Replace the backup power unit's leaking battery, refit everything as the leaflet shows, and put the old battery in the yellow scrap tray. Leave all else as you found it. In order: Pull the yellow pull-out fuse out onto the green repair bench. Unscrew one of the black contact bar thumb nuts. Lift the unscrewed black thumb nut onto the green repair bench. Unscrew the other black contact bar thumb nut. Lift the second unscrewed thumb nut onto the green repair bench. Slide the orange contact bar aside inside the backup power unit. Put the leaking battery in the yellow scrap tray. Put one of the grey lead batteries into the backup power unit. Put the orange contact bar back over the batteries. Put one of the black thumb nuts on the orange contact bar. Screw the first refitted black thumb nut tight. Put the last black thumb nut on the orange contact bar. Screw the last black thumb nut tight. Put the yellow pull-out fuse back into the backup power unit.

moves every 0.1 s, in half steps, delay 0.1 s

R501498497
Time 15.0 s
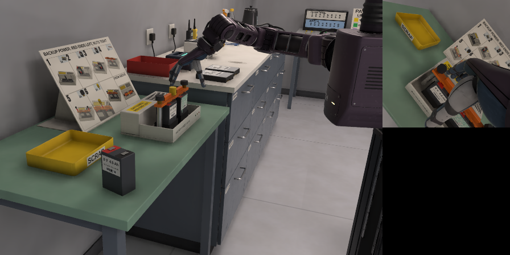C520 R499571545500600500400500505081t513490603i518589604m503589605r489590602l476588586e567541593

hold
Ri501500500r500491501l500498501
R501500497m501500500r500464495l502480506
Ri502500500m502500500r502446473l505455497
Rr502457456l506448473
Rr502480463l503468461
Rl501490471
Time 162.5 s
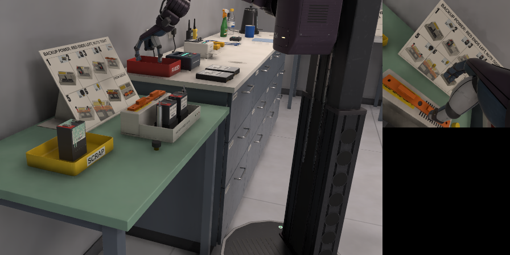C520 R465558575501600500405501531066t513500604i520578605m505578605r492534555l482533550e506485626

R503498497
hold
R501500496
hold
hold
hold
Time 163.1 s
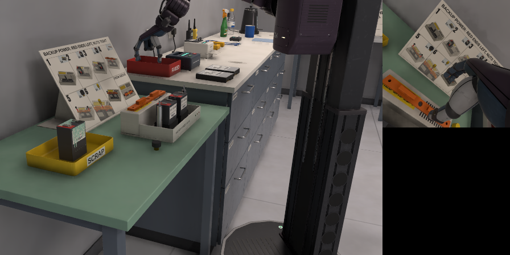C520 R465558575501600500405501531066t513500604i520578605m505578605r492534555l482533550e506485626

hold
R502506499e500508500
R502520499e500522500
R502536499e500536500
R504546499e499546498
R503552497e497552499
R501546497e497548499
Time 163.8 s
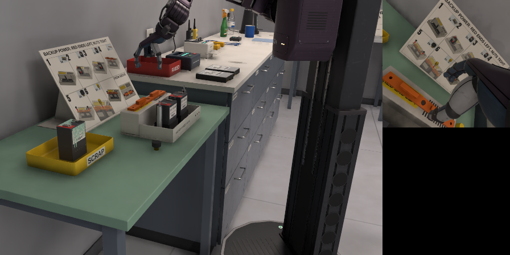C520 R465565575501600500405501531066t513500604i520578605m505578605r492534555l482533550e506492626

R502540499e500542500
R504540499e500542500
R504540499e500542500
R502540499e500542500
R502540499e500542500
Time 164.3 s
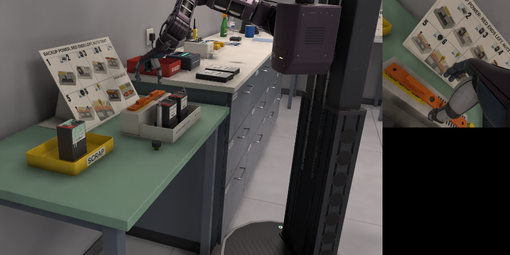C520 R465576575501600500405501531066t513500604i520578605m505578605r492534555l482533550e505504626

R501540497e500542500
R503532497e502538499
R504518499e503524501
R502504499
hold
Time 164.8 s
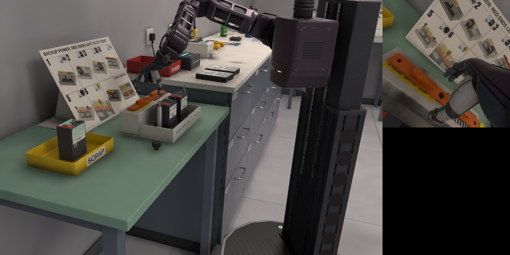C520 R465586575501600500405501531066t513500604i520578605m505578605r492534555l482533550e506513626

hold
hold
hold
R500500506501502502500
R498500513
R495500517500502500500
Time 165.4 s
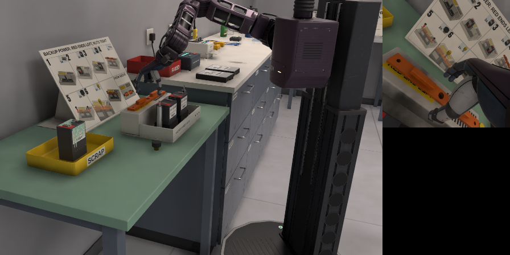C520 R464586575500600500405500532066t513500604i520578605m505578605r492534555l482533550e506513626

R496500514
R498500507
hold
hold
hold
R504510501t500513500i500488500m500488500
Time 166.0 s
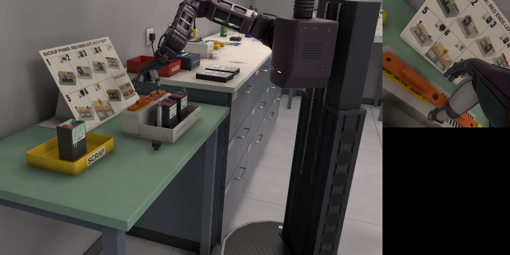C520 R463586578500600500405500532066t513500604i520578605m505578605r492534555l482533550e506514629

R507522502500502500500
R507528502t500504500i500498500m500496500
R504528501t501512499i499495500m500495499r500500499
R504524499t500503500i500497500m500497500r499500500
R502518499t501514498i499491499m500492498r500500499
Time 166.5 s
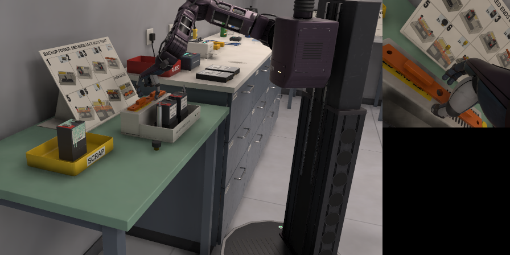C520 R464592579501600500406501533046t513511604i520570606m505569605r492534555l482533550e505517628

Rt500499500i500499500m500499500r500500501
R502502499t500496500
hold
hold
Rt500504500i500495500m500496500
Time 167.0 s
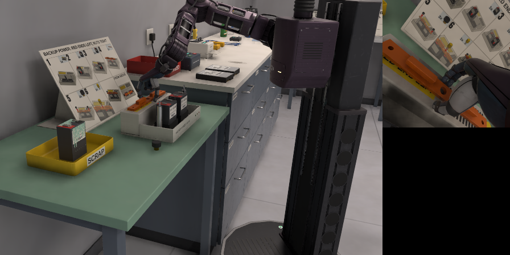C520 R464594579500600500406500533038t513514604i520565605m505565605r492534556l482533550e504518628

hold
Rm500496500
Rt500504501i500495500m500496501
Ri500495500m500496501
Rt499503500i500494500m500495500
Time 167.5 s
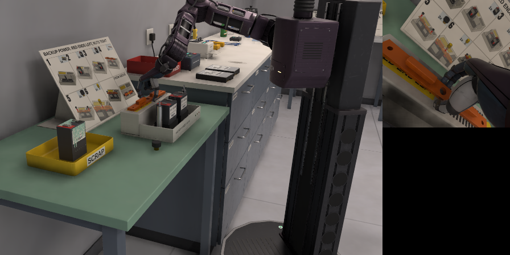C520 R464594579500600500406500533031t513518604i520562606m505560605r492534556l482533550e505518628

R502502499t499505500i500494500m500499500
Rt499506500i500494500
Rt500501500i500499500m500499500
Rt501509497i499495498m500494498r500500499
Rt501517495i499491497m500490497r500500497l500500498
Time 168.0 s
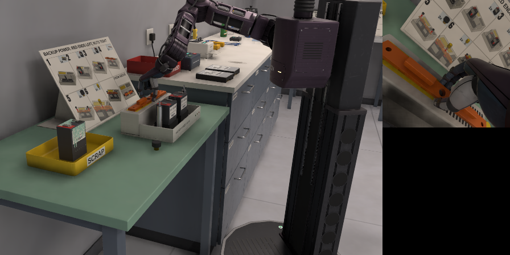C520 R464594579500600500406500533024t513520605i520556606m505557605r492534556l482533550e505518628

Rt502523492i498488496m499489496
R502502499l501500498
R502500499t502523492i498488496r500500498l501501498
R502490499m500490496r500500498
R506476498r500500498l500500498
R521460493e511470500
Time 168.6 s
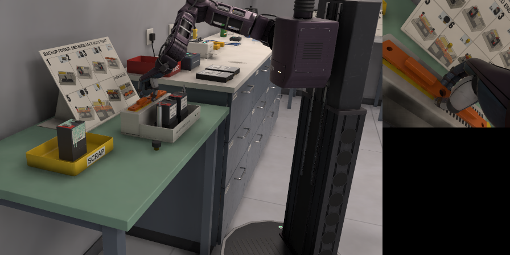C520 R464594579501600500406501533021t513522604i519555605m505555605r492534552l483534547e505518628

R538452487r500500498l500500498e516450490
R557448480e521436480
R570450476e528428471
R570458476502498499500r500501498l500501499e529434469
R562468478e531442466
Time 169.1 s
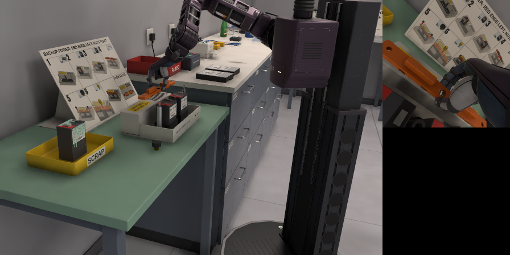C520 R475582575500600500406500533021t513522604i519555605m505555605r492533550l482534544e509504625

R550484480e522462471
R539498484e510484480
R522510490e498500488
R508520497r500501499l500501499e493508492
R502516499
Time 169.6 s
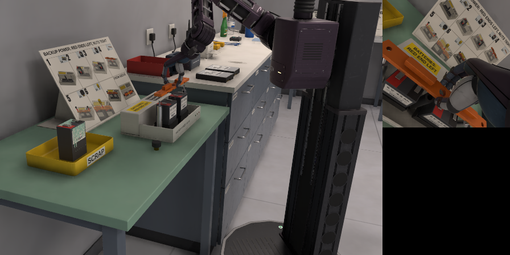C520 R486579571500600500405500533021t513522604i519555605m505555605r492534548l482534544e513496619

hold
hold
hold
R501498497500498500500
R501500496
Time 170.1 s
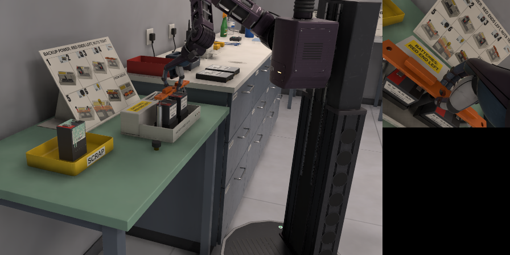C520 R486581571501600501405500532021t513522604i519555605m505555605r492535547l482535543e513497618

R501502496
R502504495
R503506497
R501506497
R501508497
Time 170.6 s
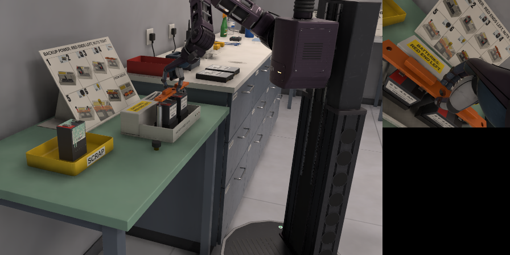C520 R486583571501600500405501532021t513522604i519555605m505555605r492535547l482535543e512498617

R501510497
R502510499
R502510499
R504510499
R503510497
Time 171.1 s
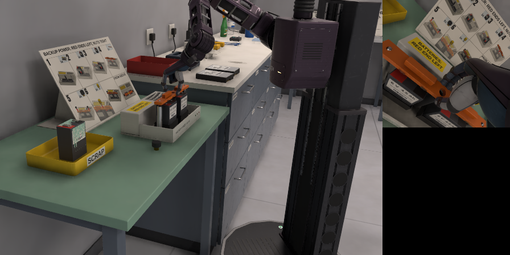C520 R486585571501600500405501532021t513522604i519555605m505555605r492535547l482535543e511500617

R503508497
R501506497
hold
hold
R503500497
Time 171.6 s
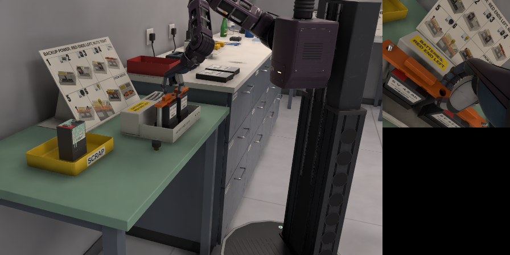C520 R486587570501600500405500532021t513522604i519555605m505555605r492535547l482535543e510502616

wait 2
R502500499500498500500t501517495i500491498m499492497r499501500
Rt500506499i500497499m500497499r500501500
Rt500499500i500501500m500501500r500499500
R504498499t500497500i499503500m500503500r500499500
R504484501t500495500i499505500m500505500
R503466501t500491500i500510500m500510500r500500503l500499503
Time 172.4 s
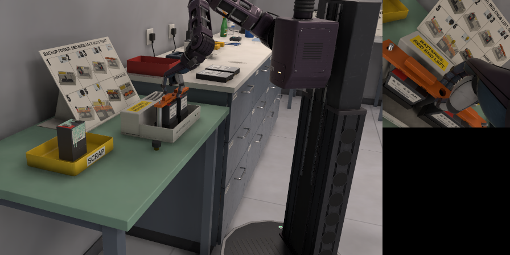C520 R486587571501600500405500531025t513520604i520557605m505557605r492535547l482535543e510502616

R500452494500498500500t500493500i500508500r500499503
R498450482500496500500i501505500m500505500r500499506l501498505e517470500
R494460460501490502500t500499500l500499502e512478481
R493474437501484502500e504494463
R491490412500478500500r500500502l500500501e498510446
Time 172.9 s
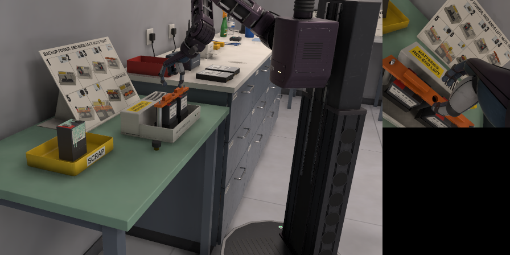C520 R485577567500600500404500527042t513512604i520566605m505567605r492534553l482533547e514496616

R487500395500472500500r500500502e496520434
R486510388500468500500e493530431
R485520389498464501500l500499502e483548440
R485532395498462501500e479566446
R487544401498464501500e482570447
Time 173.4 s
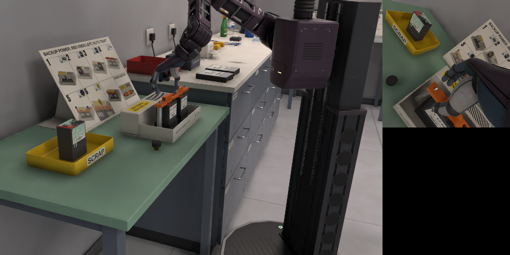C520 R481578541501600501400501502042t513512605i520566605m505567605r492534555l482533548e512502600

R487562415498466501500e479586457
R490576434499470503500e476604473
R493580460499478503500e478606491
R493574481498484501500e482594504
R496560495498490501500e488572508
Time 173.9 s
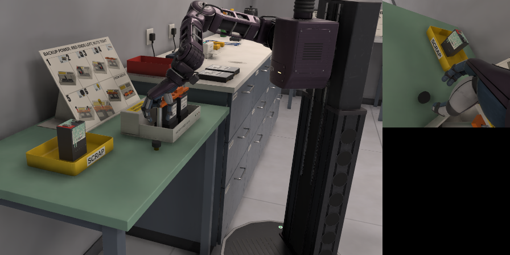C520 R478594521501600501403501474042t513512605i520566605m505567605r492534555l482532550e506526591

R499546503e494548506
R501524502
hold
R502500499
hold
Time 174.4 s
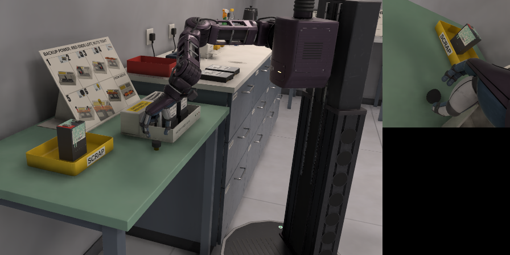C520 R477604521500600501405500470042t513512605i520566605m505567605r492534555l482532550e505536592

hold
hold
hold
R503500501
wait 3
R504510499
R504522499
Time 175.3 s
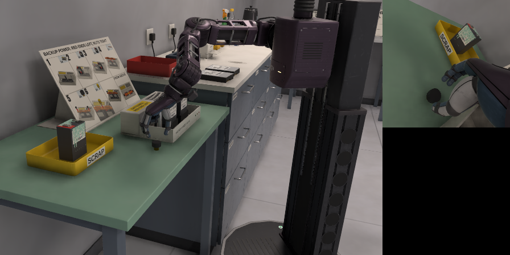C520 R477604521500600500405500470042t513512605i520566605m505567605r492534555l482532550e505536592

R504528499
R504528499e500540506
R504524501e499536504
R503518501
R503508501
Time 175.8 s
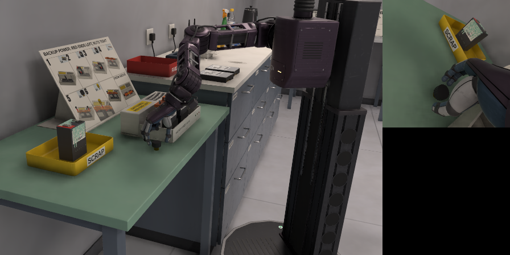C520 R477611521501600500405501470042t513512605i520566605m505567605r492534555l482532550e505543592

R502502499
hold
hold
R502500499t500505500i500495500m500495500
hold
R502500499t500505500i500495500m500495500
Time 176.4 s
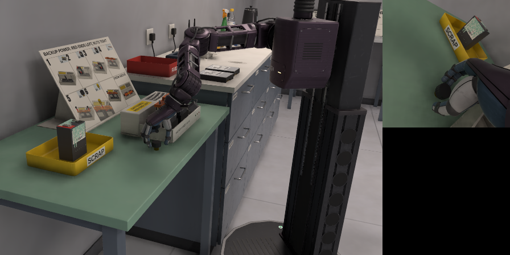C520 R477612521500600500405500470037t513514605i520564605m505564605r492534555l482532550e505544592

R502500499t500504500i500495500m500495500
R502502499t500504500i500495500m500495500
Rt500504500i500495500m500495500
Rt500504500i500495500m500495500
R502500499t500500499i500494500m500499500
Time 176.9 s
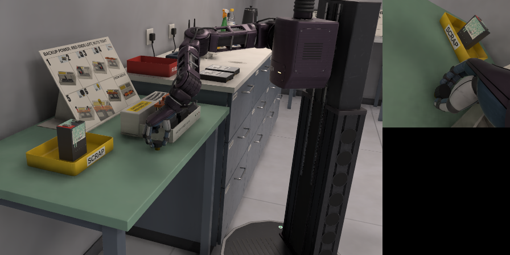C520 R477612521500600500405500470025t513520605i520557605m505557605r492534555l482532550e505545592

Ri500496500m500501500
Rt501509498i499497499m500496499r500500499
Rt501518496i499495498m500492497r500500497l501501498
R503500501t501514497i499496498m500494498
Rt501514497i499494498m500493498
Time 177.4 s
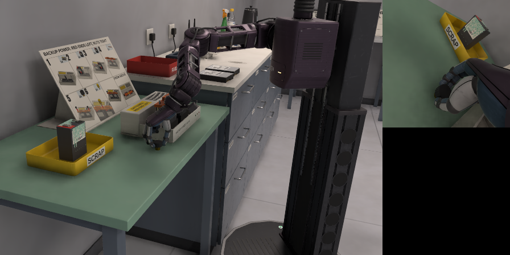C520 R477613521500600500405500470022t513521604i520555605m505556605r492534554l482533549e505545592

R502498499500498500500t501515496i499493498m499493497r500500498l500500498
R502488499500490500500r500500498
R502474499500480500500r500500498l500500498
R503458501500466500500r500500498l500500498
R503446503500452500500
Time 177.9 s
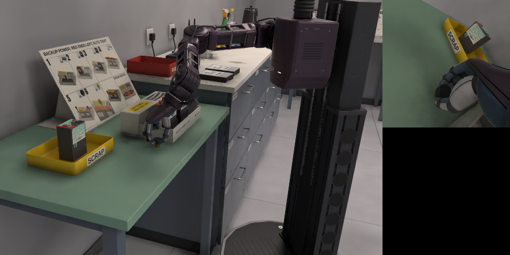C520 R477609521500600501408501460021t513522604i520554605m505556605r492534551l482533546e504543594

R501436508500440500500m500492497r500500498l500501498
R499432515500430500500t501515496r500501498e490450556
R500432517500424500500t501517495i499492498m500491497
R500436517500422500500t501520494i498491497m500490496l500501499
R502438523499420498500i498490497r499501499
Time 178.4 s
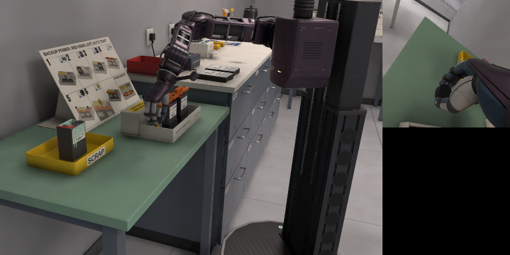C520 R477593524500600501447501415021t513522604i520554605m505556605r492534548l482534544e502532606

R502442529499422498500
R502446535499422498500
R503450539499422498500
R504454543499424498500
R507460544499428498500
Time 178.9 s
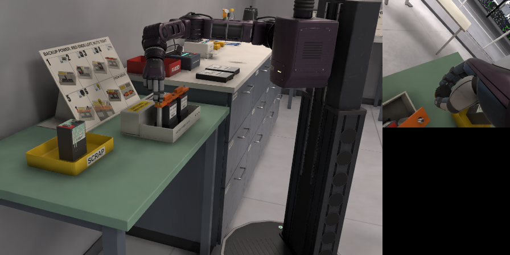C520 R476578533499600500515500401021t512522604i520554605m505556605r491535547l482535543e501535615

R506472542500440500500e502488493
R504482541502450499500e502474493
R503498533502458499500e502480489
R503512520502466499500e500492481
R501524510502472499500t502517495i499492498m500491497r500501499e500502477
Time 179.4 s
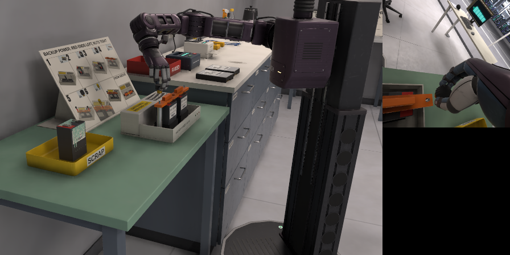C520 R477574543499600499559500419021t512522604i520554605m505556605r491535547l482535543e501532613

R501524502502478499500t501514496i499494498m500493497e504496475
R504516499502488499500e502496482
hold
hold
hold
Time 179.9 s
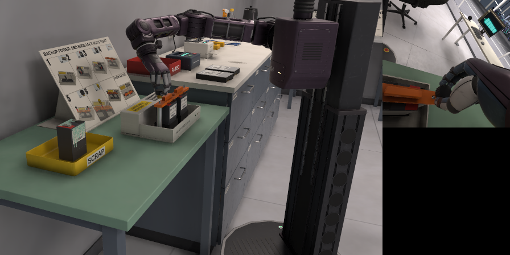C520 R477578544500600500569500428021t512522604i520554605m505556605r491536547l482535543e502532609

R502500499
R502502499502500499500e501496496
R502502499501500497500e501492491
R502504499e500494494
R501504497
R501508497
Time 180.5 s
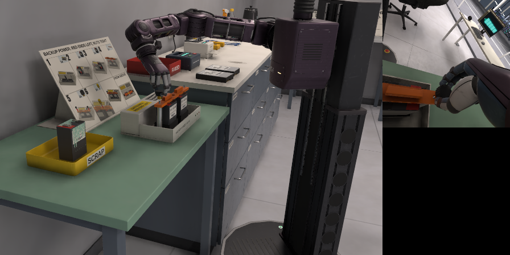C520 R477578544501600500569499428021t512522604i520554605m505556605r491536547l482535543e502531608

R503510497
R503508497
R502508499
R502508499
R504506499
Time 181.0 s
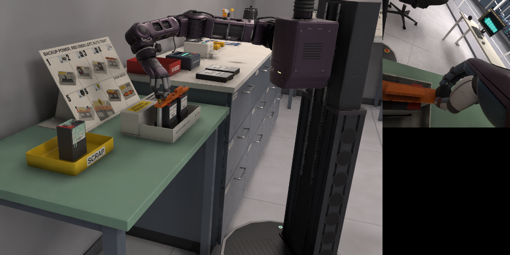C520 R477581544501600500569499428021t512522604i520554605m505556605r491536547l482535543e502532608

R504504499
R502502499m500493498
Rt501517496i499493498m500492498
R502502499t501518495i499492498m500491497
Rt501520493i499491497m500490496
hold
R502502499500504500500t502523492i499489496m500488495
R502502499500530500500t502526491i498488496m500487495
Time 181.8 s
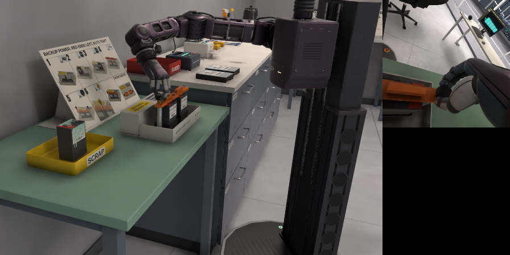C520 R477582544501600500569499428020t512522604i520554605m505556605r491536547l482535543e502533608

R502500499501560502500t502527490e499476564
R502500499501584504500e504458577
R501498497501598502500i498488496m499486494e513436568
R503498497499602503500e521414541
R503498497498596501500e530394502
